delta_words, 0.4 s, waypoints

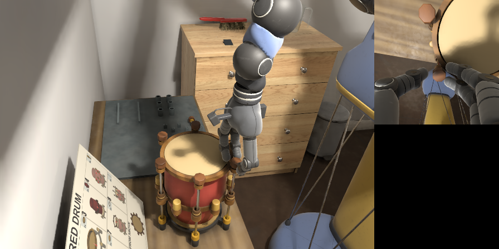R 135 507 563, 0 100 1, -29 -1 96, 31, tips 0 -28 176, 15 26 177, -15 26 178. Base. Camera 782, 2 58 81, 100 -3 0

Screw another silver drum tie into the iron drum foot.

R right 3 away 2 ccw 48t500500500i500500500m500500500 B500500500
